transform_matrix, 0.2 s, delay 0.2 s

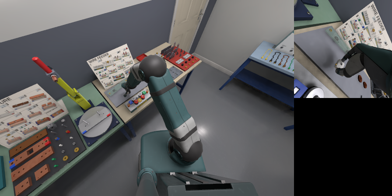R 555 332 79, 11 -12 -99, 70 71 0, 15, tips 15 26 124, 15 68 125, 7 44 63. Base. Head -2 57. Camera 10 172 804, 54 -1 -84, -3 -100 0
matrix: -0.705 0.700 0.115 0.555 0.690 0.715 -0.117 0.332 -0.163 -0.003 -0.987 0.079; gripper: 0.015; thumb: 0.015 0.026 0.124; index: 0.015 0.068 0.125; middle: 0.007 0.044 0.063
base: 0.000 0.000 0.000
head: -0.027 1.000

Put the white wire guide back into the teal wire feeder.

matrix: -0.678 0.728 0.104 0.519 0.716 0.686 -0.128 0.280 -0.165 -0.012 -0.986 0.104; gripper: 0.000; thumb: 0.016 0.040 0.121; index: 0.016 0.054 0.122; middle: 0.007 0.045 0.062
